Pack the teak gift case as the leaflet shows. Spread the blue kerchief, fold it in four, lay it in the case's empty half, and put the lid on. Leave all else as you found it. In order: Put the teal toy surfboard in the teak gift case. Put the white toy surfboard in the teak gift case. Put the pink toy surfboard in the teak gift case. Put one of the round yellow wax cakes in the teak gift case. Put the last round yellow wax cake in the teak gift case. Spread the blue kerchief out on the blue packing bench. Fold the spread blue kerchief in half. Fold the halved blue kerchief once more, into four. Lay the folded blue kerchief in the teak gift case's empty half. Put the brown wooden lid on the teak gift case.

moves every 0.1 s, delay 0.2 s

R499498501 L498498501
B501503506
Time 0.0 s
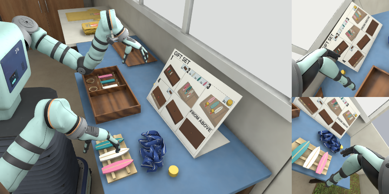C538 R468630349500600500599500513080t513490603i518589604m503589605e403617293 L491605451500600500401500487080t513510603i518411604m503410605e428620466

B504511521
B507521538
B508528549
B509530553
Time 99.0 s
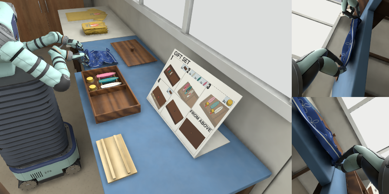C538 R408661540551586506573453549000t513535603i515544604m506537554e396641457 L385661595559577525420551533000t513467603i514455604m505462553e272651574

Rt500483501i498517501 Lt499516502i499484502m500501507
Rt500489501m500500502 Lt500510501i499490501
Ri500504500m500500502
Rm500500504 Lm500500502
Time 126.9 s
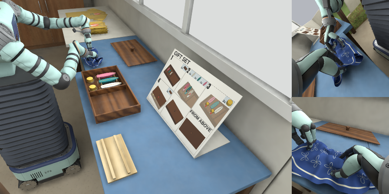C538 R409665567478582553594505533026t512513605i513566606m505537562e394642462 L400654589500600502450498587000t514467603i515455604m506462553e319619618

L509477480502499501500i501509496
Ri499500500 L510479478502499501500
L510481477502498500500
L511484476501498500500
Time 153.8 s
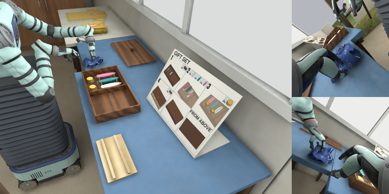C538 R392646531530588537590462519026t512513605i513566605m505537562e376654448 L411664566508598481456520587006t513473602i514446603m505463559e328631605

L501500496t500494499i500506499m500500497
hold
Lt500495499i500505499m500500498
Lt500496499m500499498
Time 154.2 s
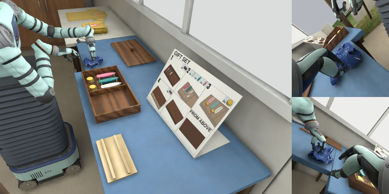C538 R392646531530588537590462519026t512513605i513566605m505537562e376654448 L412665565508598481456520587000t514466601i514453602m505463555e329632604

L499498499t500496499i501504499
hold
Lt500496499
Li500504499
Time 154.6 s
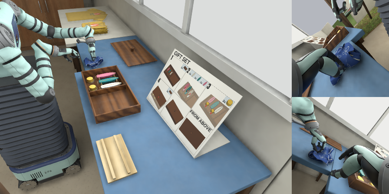C538 R392646531530588537590462519026t512513605i513566605m505537562e376654448 L411665565508598481456520587000t514464601i514455602m505462553e329632604

hold
Lt500496499
Li501505499
hold
Lt501495498i501506498
Lt501494499
Li501506498
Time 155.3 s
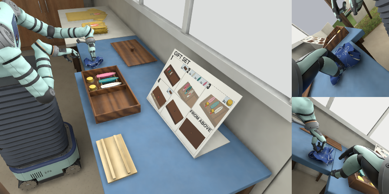C538 R392646531530588537590462519026t512513605i513566605m505537562e376654448 L411665565508598481456520587000t513464602i514455603m505462553e329632605

Lt501494498
Lt501493498i501507498
hold
Li501508497
Lt501492497
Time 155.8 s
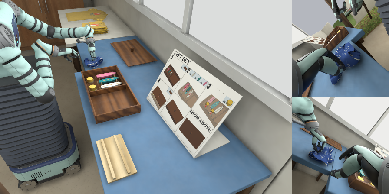C538 R392646531530588537590462519026t512513605i513566605m505537562e376654448 L411665565508598481456520587000t513463602i514455604m505462553e329632605

hold
Li502509497
hold
hold
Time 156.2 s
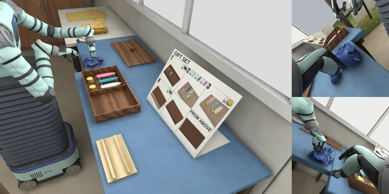C538 R392646531530588537590462519026t512513605i513566605m505537562e376654448 L411665565508598481456520587000t513463603i515455604m505462553e329632605

hold
Lt501492497i500509496
hold
hold
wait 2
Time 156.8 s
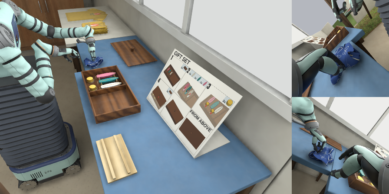C538 R392646531530588537590462519026t512513605i513566605m505537562e376654448 L411665565508598481456520587000t513463603i514455604m505462553e329632605

hold
hold
hold
hold
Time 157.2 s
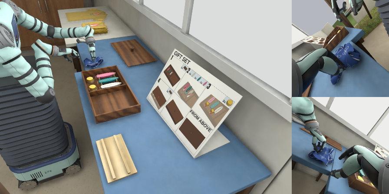C538 R392646531530588537590462519026t512513605i513566605m505537562e376654448 L411665565508598481456520587000t513463603i514455604m505462553e329632605

hold
hold
hold
hold
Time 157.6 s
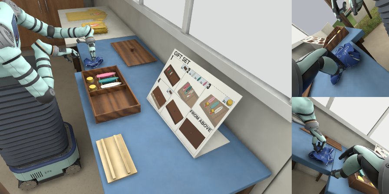C538 R392646531530588537590462519026t512513605i513566605m505537562e376654448 L411665565508598481456520587000t513463603i514455604m505462553e329632605

hold
hold
hold
hold
hold
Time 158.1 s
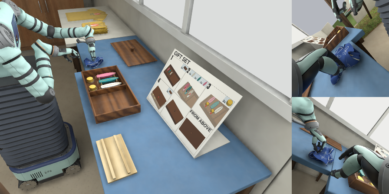C538 R392646531530588537590462519026t512513605i513566605m505537562e376654448 L411665565508598481456520587000t513463603i514455604m505462553e329632605

hold
hold
hold
hold
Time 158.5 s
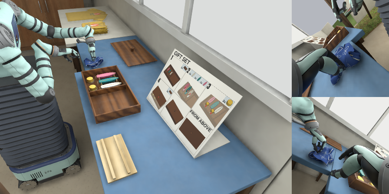C538 R392646531530588537590462519026t512513605i513566605m505537562e376654448 L411665565508598481456520587000t513463603i514455604m505462553e329632605

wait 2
L500491498501500500500
L501482497502500500500
L501478496502500501500
L501477494503500502500
L502475491505500502500t500500502i500501501m500501509
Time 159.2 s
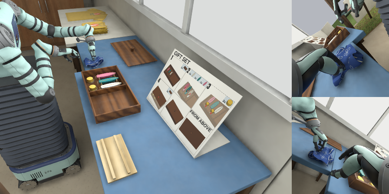C538 R392646531530588537590462519026t512513605i513566605m505537562e376654448 L412660564508598483455519588000t513463603i514455604m505462553e330629606

L504473490506500502500
L503476490505500502500i500502501
L502480491504500502500t501497499i501504499
L501488495503500501500t501490497i502510497m500500499
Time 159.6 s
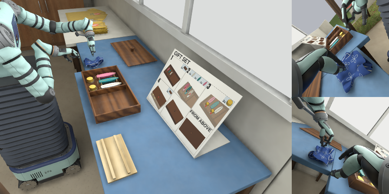C538 R392646531530588537590462519026t512513605i513566605m505537562e376654448 L413650561504599490455511589000t512464605i514454606m505464561e336621609

Lt501487495i502514495m500500497
Lt501485494i502515494
Lt501489496i502512496m500500497
Lt502491497i501510496m500500497
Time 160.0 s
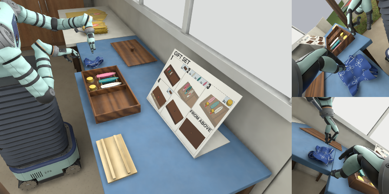C538 R392646531530588537590462519026t512513605i513566605m505537562e376654448 L414646560503600494455507589000t512463605i514456606m505463560e338619609

Lt502492497
Lt502493497i501508497m500500498
Lt502499500i500501500m500500501
Lm500500503
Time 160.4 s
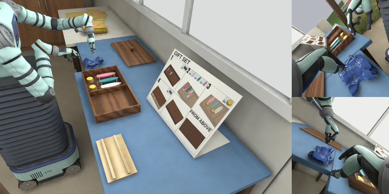C538 R392646531530588537590462519026t512513605i513566605m505537562e376654448 L414646560503600493455507589000t511465605i514459605m505463556e338619609

Lm500500504
Lt501489496i501508497m500500502
hold
Lt502490497m500500499
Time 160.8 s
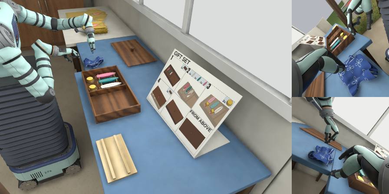C538 R392646531530588537590462519026t512513605i513566605m505537562e376654448 L414646560503600493455507589000t511464605i514457605m505464560e338619609

Lt502488496i502512496m500500498
Lt503487495i502512495m500500497
Lt502491497i501509497
Lt502498500i500500501m500500499
Lm500500502
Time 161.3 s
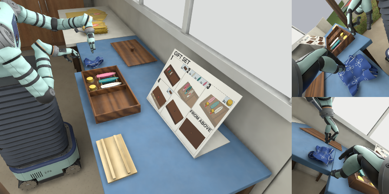C538 R392646531530588537590462519026t512513605i513566605m505537562e376654448 L414646560503600493455507589000t510465605i514459605m505463557e338619609

Lt502495499i500502500m500500504
Lt502491497i501506498m500500503
Li501507498m500500501
Lt503490496i502510496m500500498
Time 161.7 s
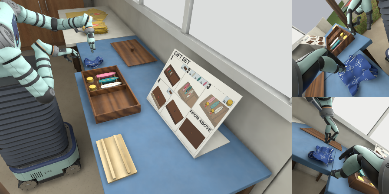C538 R392646531530588537590462519026t512513605i513566605m505537562e376654448 L414646560503600493455507589000t511464605i514457606m505464560e338619609

Lt502492497i501508497
Lt502491497i501508497m500500498
Lt503486495i502513495m500500498
Lt503485495m500500497
Lt503489496i501511496
Lt503498500i499501500m500500499
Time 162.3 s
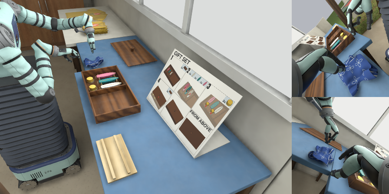C538 R392646531530588537590462519026t512513605i513566605m505537562e376654448 L414646560503600493455507589000t510464604i515458605m505463557e338619609

Lt503499500i499499500m500500503
Lt504498500m500500505
Lt503496499i500501500m500500505
Lt503497499i500499500
